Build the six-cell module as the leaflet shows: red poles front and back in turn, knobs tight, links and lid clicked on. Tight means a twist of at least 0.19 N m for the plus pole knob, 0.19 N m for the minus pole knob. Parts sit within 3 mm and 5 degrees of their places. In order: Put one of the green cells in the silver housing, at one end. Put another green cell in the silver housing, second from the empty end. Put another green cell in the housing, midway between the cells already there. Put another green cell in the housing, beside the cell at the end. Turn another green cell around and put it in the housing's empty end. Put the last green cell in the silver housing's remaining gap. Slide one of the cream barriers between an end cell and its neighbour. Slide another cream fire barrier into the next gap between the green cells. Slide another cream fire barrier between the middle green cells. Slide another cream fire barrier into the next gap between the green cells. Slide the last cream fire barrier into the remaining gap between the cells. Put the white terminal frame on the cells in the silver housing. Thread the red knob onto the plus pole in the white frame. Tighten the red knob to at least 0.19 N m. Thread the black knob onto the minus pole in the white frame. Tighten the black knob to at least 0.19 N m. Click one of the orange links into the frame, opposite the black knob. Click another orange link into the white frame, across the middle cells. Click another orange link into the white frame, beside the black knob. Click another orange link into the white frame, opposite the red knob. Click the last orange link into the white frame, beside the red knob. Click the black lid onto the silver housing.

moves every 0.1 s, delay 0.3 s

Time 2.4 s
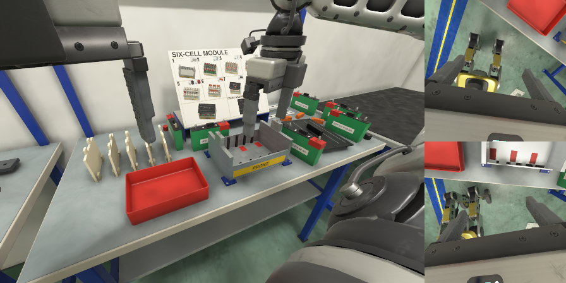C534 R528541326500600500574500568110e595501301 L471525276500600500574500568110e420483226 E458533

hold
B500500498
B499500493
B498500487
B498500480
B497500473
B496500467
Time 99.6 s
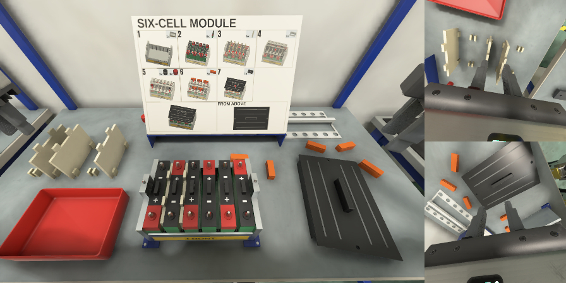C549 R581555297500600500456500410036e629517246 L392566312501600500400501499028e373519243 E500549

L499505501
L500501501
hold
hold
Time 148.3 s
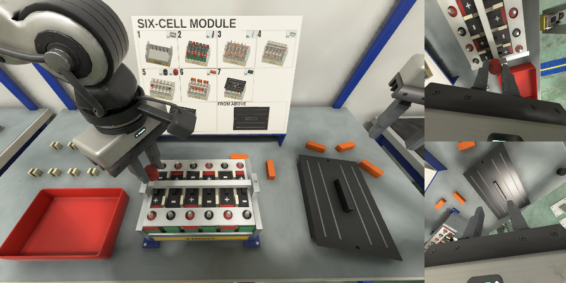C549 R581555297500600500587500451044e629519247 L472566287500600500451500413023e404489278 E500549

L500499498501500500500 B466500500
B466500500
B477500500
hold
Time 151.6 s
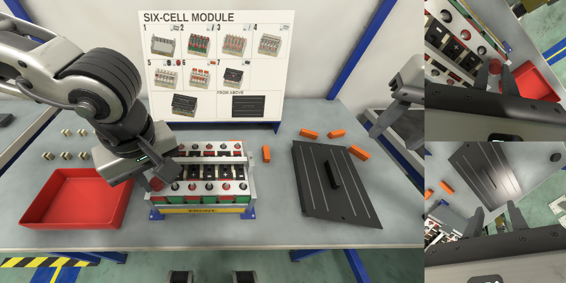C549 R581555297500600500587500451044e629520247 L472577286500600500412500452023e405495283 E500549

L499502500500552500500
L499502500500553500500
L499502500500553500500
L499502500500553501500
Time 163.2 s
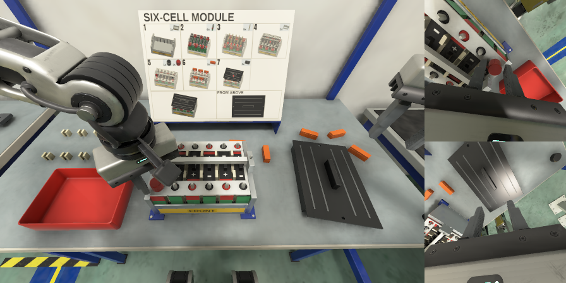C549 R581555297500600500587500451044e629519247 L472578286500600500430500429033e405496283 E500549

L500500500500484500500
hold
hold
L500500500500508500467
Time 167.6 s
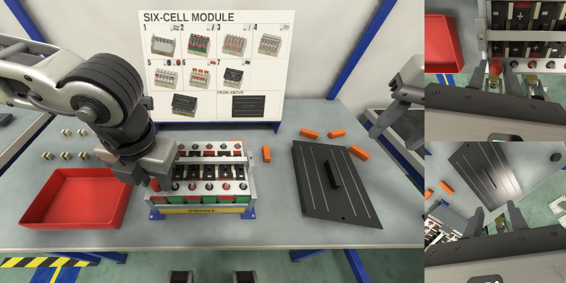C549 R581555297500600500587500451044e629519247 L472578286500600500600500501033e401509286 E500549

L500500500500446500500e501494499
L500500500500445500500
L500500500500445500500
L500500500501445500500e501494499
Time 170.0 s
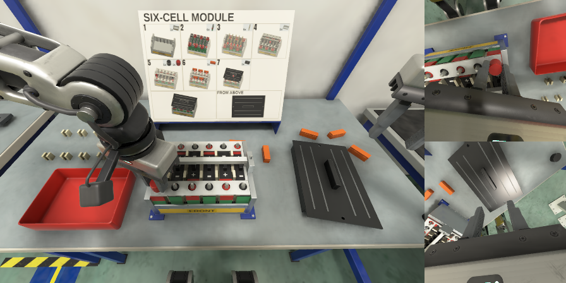C549 R581555297500600500587500451044e629520247 L472579286500600500417500555023e403502285 E500549

L499500500500551500500
L499500500500551500500
L499500500500551500500e498503500
L499500500500551500500
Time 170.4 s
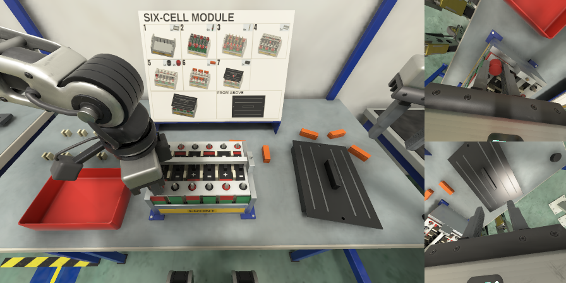C549 R581555297500600500587500451044e628519247 L472578286500600500479500598023e402505285 E500549

L499500500500550501500
L499500500500550501500
L499500500500551500500e499503500
L499500500500551500500
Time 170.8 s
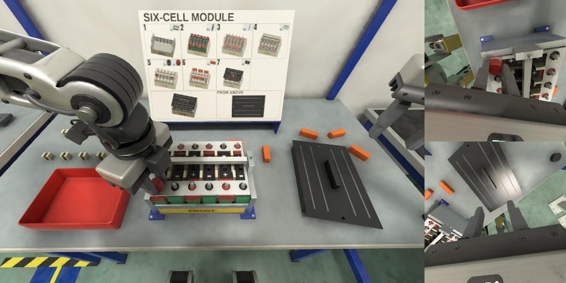C549 R581555297500600500587500451044e629519247 L472578286500600500553500585023e402507286 E500549

L499500500500550500500
L499500500500551500500
L500500499500552501500e500503502
L499500500500550501500
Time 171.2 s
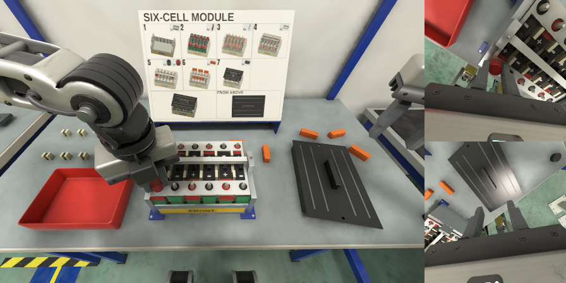C549 R581555297500600500587500451044e629519247 L472578286500600500597500524024e401509286 E500549

L499500499500541500500e500499499
L499500500500530500500
L499500500500517501500
hold
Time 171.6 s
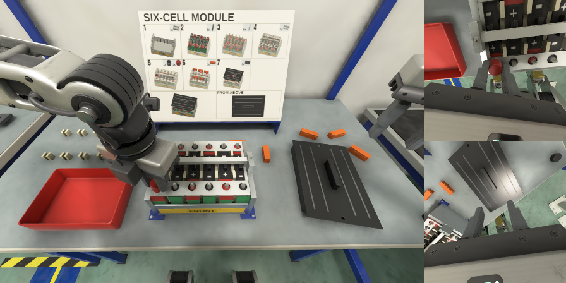C549 R581555297500600500587500451044e628519247 L472578286500600500592500461024e401510286 E500549

hold
L499500500500508500500
L499500500500518500500
L500500500500534500500
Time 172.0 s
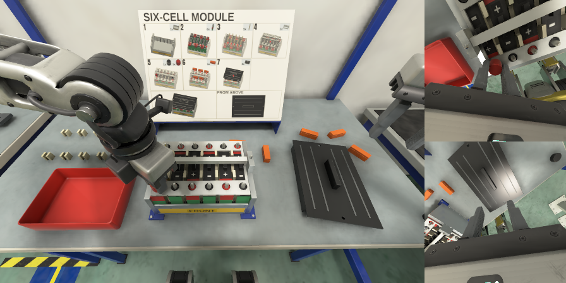C549 R581555297500600500587500451044e629519247 L472578286500600500582500443023e401510286 E500549

L500500500500545500500
L500500500500542500500
L500500500500530500510e501499500
L500500500500509500509
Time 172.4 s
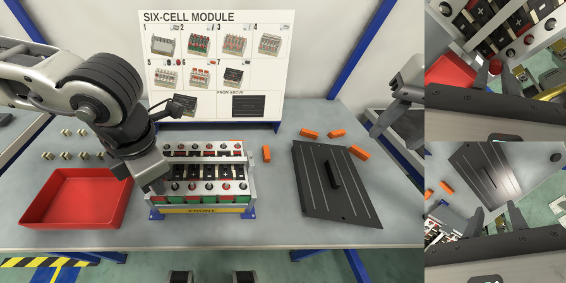C549 R581555297500600500587500451044e629519247 L472578286500600500556500417024e401511286 E500549

L500500500500488500500
L500500500500468500500
L500500500500455500500
L500500500500449500500e501493499
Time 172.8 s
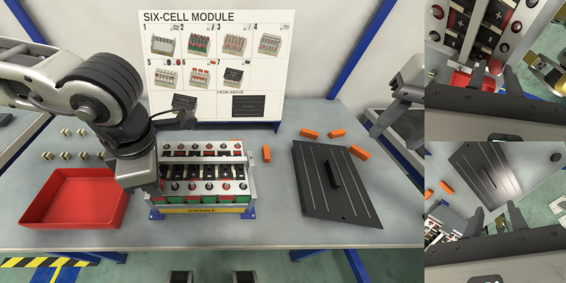C549 R581555297500600500587500451044e629519247 L472578286500600500533500406033e401512286 E500549

L500500500500448500500
L500500500500448500500
L500500500500449500500
L500500500500458500500
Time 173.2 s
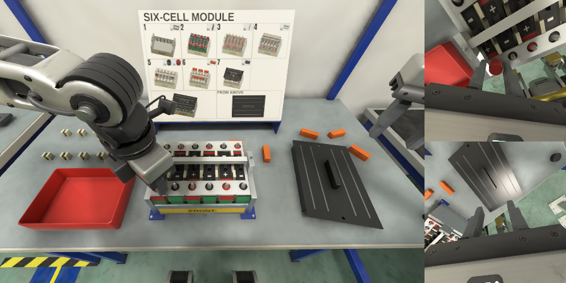C549 R581555297500600500587500451044e629519247 L472578286500600500583500444033e401510286 E500549

L500500500500471500500e500495499
L500500500500485500500
L500500500500495500500
hold
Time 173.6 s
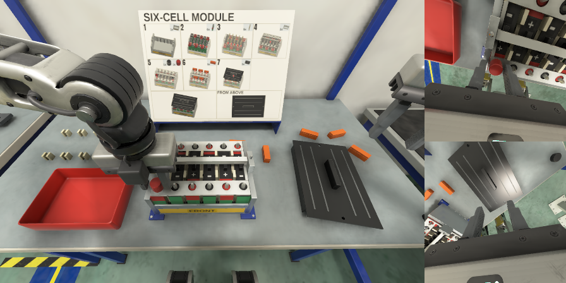C549 R581555297500600500587500451044e629519247 L472578286500600500599500513033e401509286 E500549

hold
L500500500500508500467
L500500500500517500500
L500500500500524500500
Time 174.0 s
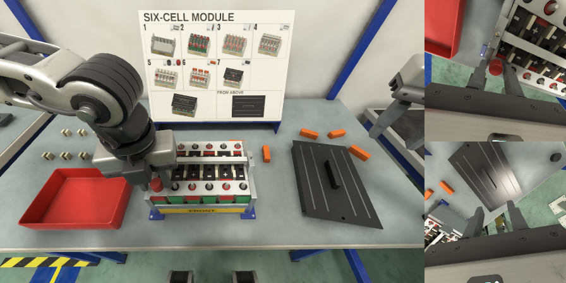C549 R581555297500600500587500451044e629519247 L472578286500600500598500518033e401508286 E500549

L499500500500530500500
L499500500500533500500
L499500499500533501500e501500501
L499500500500531501500
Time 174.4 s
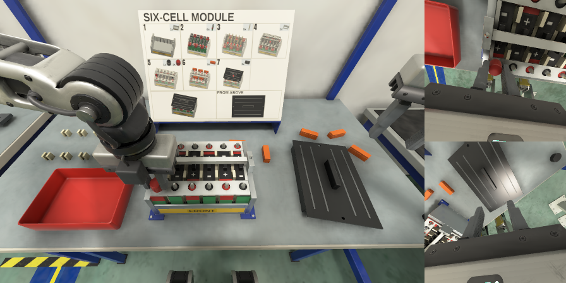C549 R581555297500600500587500451044e629519247 L472578286501600500599499484023e401510286 E500549

L499500500500527500500
L499500500500516500500
hold
hold
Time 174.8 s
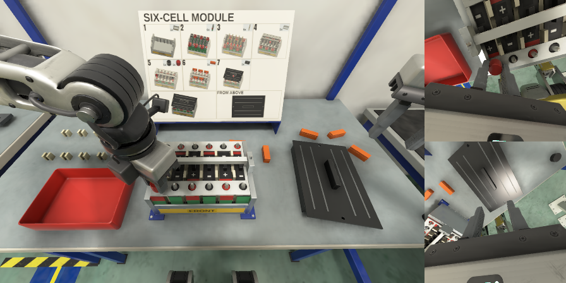C549 R581555297500600500587500451044e629519247 L472578286500600500584500446024e401510286 E500549

L499500500500508501500
L499500500500518501500
L499500500500531500500e500499499
L500500500500540500500
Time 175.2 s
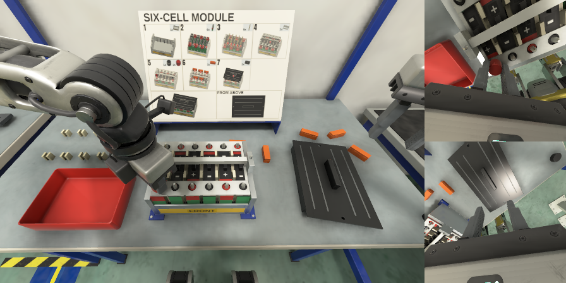C549 R581555297500600500587500451044e629519247 L472578286500600500578500437023e401511286 E500549

L500500500500538500500
L500500500500528500510
L500500500500509500509
L500500500500488500500
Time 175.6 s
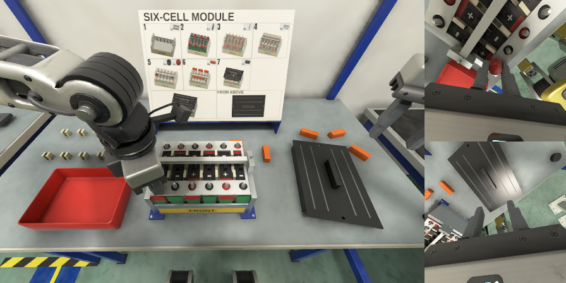C549 R581555297500600500587500451044e629519247 L472578286500600500535500406024e401512286 E500549

L500500500500467500500
L500500500500453500500e501494499
L500500500500447500500
L500500500500446500500
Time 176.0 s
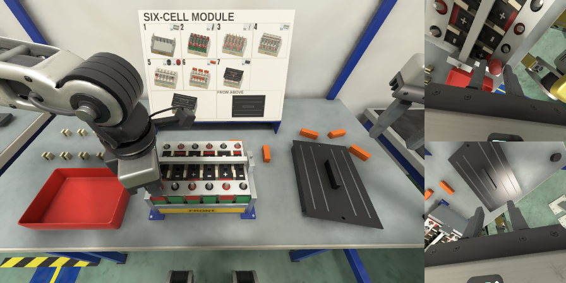C549 R581555297500600500587500451044e629519247 L472578286500600500548500412033e401512286 E500549

L500500500500446500500e502496500
L500500500500447500500
L500500500500457500500
L500500500500470500500
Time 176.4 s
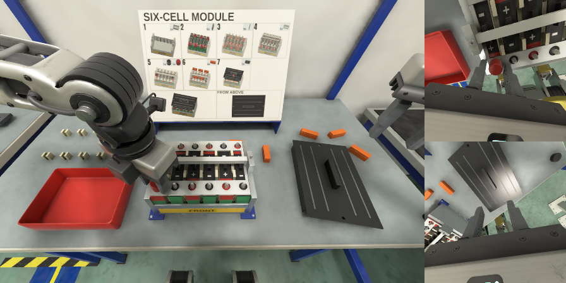C549 R581555297500600500587500451044e629519247 L472578286500600500594500465033e401510286 E500549

L500500500500484500500e501496499
hold
hold
hold
